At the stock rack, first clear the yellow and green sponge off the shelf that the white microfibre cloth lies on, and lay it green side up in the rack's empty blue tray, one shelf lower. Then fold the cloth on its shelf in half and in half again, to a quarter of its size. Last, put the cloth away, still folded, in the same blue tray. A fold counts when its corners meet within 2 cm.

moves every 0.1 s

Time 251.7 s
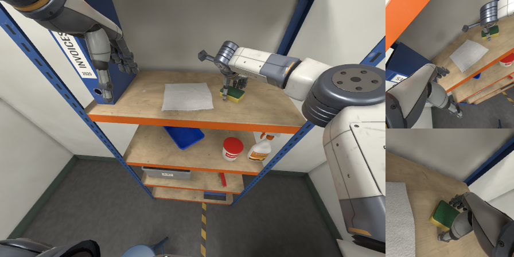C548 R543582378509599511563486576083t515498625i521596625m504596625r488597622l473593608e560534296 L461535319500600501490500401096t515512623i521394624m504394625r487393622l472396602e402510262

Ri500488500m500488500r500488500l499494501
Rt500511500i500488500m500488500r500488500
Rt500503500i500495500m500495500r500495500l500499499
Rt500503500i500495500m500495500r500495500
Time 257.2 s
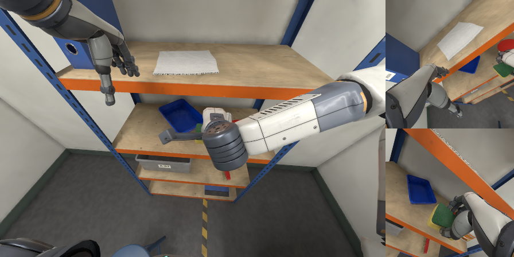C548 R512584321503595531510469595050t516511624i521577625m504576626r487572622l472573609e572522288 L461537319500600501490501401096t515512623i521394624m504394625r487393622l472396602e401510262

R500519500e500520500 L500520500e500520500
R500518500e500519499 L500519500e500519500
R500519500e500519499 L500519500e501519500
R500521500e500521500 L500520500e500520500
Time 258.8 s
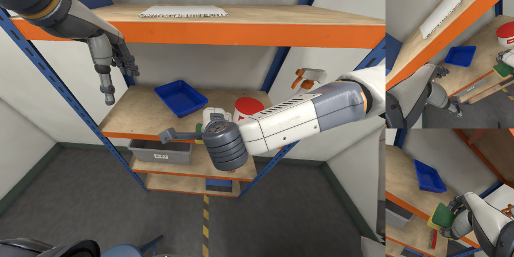C548 R512583321503595531510469595050t516511624i521577625m504576626r487572622l472573609e572522288 L461537319500600500490500401096t515512623i521394624m504394625r487393622l472396602e401510262

R500512500e501515498 L500513500e501516500
R500508500e501509499 L500508500e501510500
R500504500e500504500 L500504500
hold
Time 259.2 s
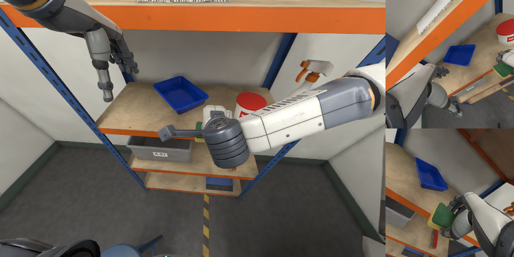C548 R512581321503595531510469595050t516511624i521577625m504576626r487572622l472573609e573521287 L461535319500600501490501401096t515512623i521394624m504394625r487393622l472396602e402510262

R500501500
hold
hold
R499501502
R496501511500497499500
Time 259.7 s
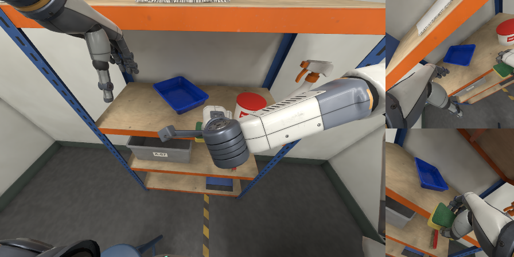C548 R512582322503595531510469595050t516511624i521577625m504576626r487572622l472573609e572522287 L461536319500600501490501401096t515512623i521394624m504394625r487393622l472396602e402510262

R491501522501494498500
R487501533501492498500
R483501541501490498500
R482501544502489498500
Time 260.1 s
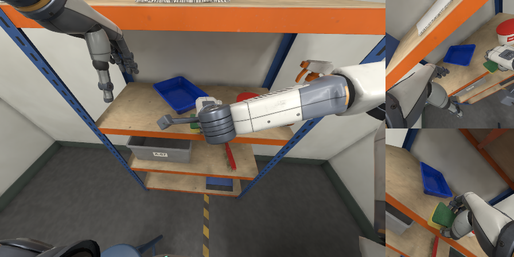C548 R506582335502595532498468595050t516511624i521577625m504576626r487572622l472573609e571524289 L461536319500600501490500401096t515512623i521394624m504394625r487393622l472396602e402510262

R482502544502488498500
R482501545503488498500
R482501546503488499500
R481501546503488499500
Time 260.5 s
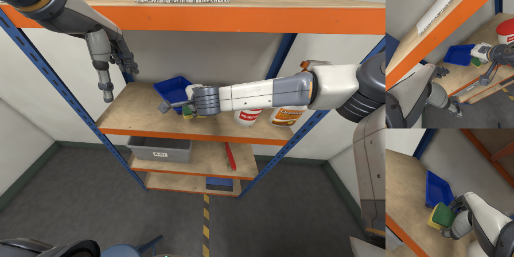C548 R499583354499594535480466592050t516511624i521577625m504576626r487572622l472573609e567528293 L461536319500600501490501401096t515512623i521394624m504394625r487393622l472396602e402510262

R481501546503488499500
R482501545503489499500
R482501545503489499500
R482502543502489499500
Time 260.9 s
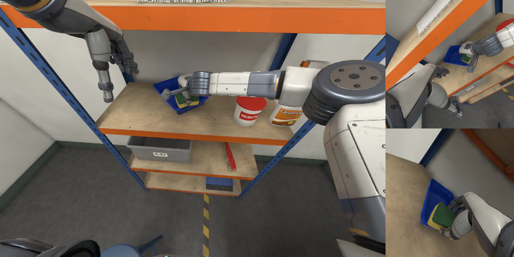C548 R491584374495593537464464586050t516511624i521577625m504576626r487572622l472573609e557533297 L461536319500600501490501401096t515512623i521394624m504394625r487393622l472396602e402510262

R483502540502489499500
R486500533503491500500
R491499523503494500500
R495499512
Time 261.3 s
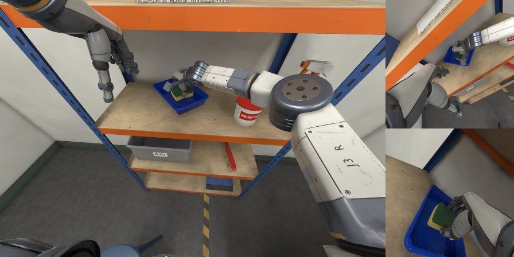C548 R486584388492592539453462580050t516511624i521577625m504576626r487572622l472573609e545539299 L461536319500600501490501401096t515512623i521394624m504394625r487393622l472396602e402510262

hold
hold
hold
R500513501e500512502
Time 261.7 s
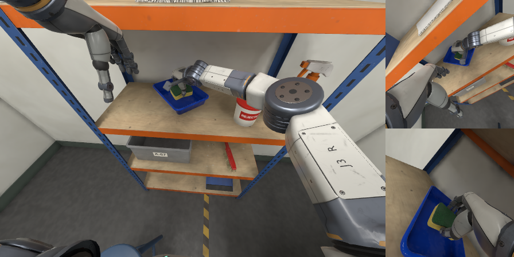C548 R485584389491591540453461579050t516511624i521577625m504576626r487572622l472573609e544540300 L461536319500600501490500401096t515512623i521394624m504394625r487393622l472396602e402510262

R500525502e500525503
R500530502e499526502
R500525502e499521501
R499521500e498520500
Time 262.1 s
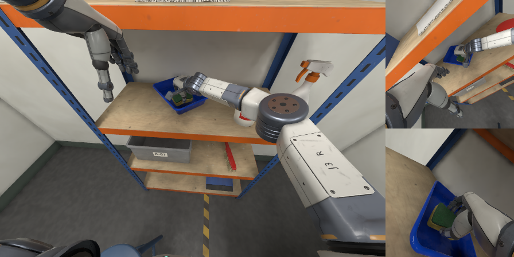C548 R485595390491591540453461579050t516511624i521577625m504576626r487572622l472573609e543549300 L461535319500600501490500401096t515512623i521394624m504394625r487393622l472396602e402510262

R500518500e500519499
R501510501e499509499
hold
hold
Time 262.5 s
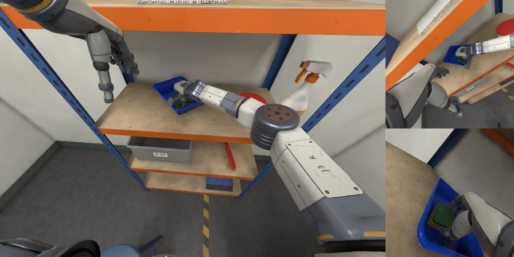C548 R485600390491591540453461579050t516511624i521577625m504576626r487572622l472573609e543555300 L461536319500600501490501401096t515512623i521394624m504394625r487393622l472396602e402510262

hold
Rt499503500r500499500
Rt499501500i500502500m500503500r500503500l500503501
Rt499497500i500508500m500509500r500512500l500511501
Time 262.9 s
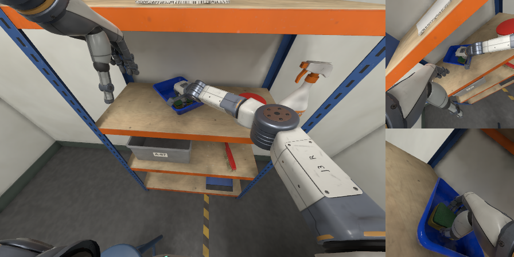C548 R485600390491591540453461579052t516510624i521578625m504577626r487573622l472574610e543555300 L461536319500600500490500401096t515512623i521394624m504394625r487393622l472396602e402510262

Rt499494500i500511500m500512500r500513500l500517499
Ri500509500m500510500r500514500l501512499
Rt500496500m500505500
Rt500498500r500504500l500502499
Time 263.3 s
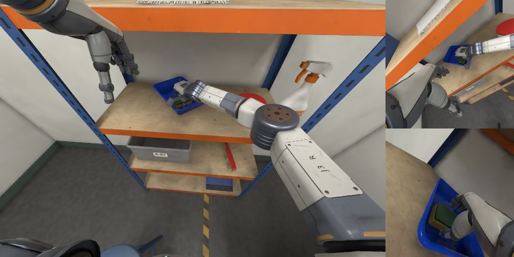C548 R485600390491591540453461579069t515505625i521589626m504589626r487590622l472590609e543555300 L461536319500600501490500401096t515512623i521394624m504394625r487393622l472396602e402510262

Rl500502499
hold
Rt500501500l500501500
R500499500
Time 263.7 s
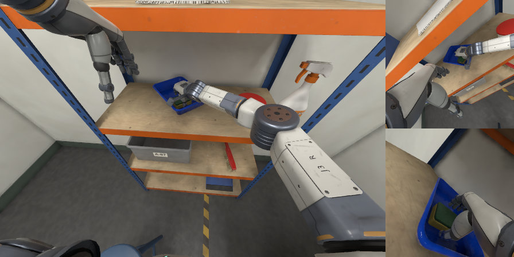C548 R485600390491591540453461579070t515504624i521589626m504589626r487590622l472592608e543555300 L461536319500600501490500401096t515512623i521394624m504394625r487393622l472396602e402510262

R500489499
R500477499
R500470497
R499471492
